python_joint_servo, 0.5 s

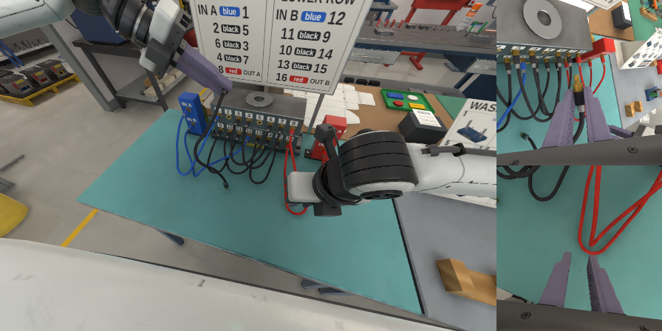R joints 80 34 -82 136 69 -96 90, 352 -81 974, 28 8 -96, 16 -99 -4, 25. L joints 113 57 -100 96 132 -58 31, 524 140 1166, 23 -71 -67, -11 -70 71, 15. Torso joints 403. Base. Head 10 52. Camera 144 13 1365, 61 11 -79, 17 -98 0
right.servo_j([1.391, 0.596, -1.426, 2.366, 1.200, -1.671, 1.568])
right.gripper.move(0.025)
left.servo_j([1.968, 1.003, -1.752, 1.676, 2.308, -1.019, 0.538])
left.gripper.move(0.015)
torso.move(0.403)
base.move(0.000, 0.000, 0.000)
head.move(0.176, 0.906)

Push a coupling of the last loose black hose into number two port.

left.servo_j([1.954, 0.971, -1.750, 1.668, 2.297, -0.994, 0.552])
left.gripper.move(0.000)
head.move(0.175, 0.905)
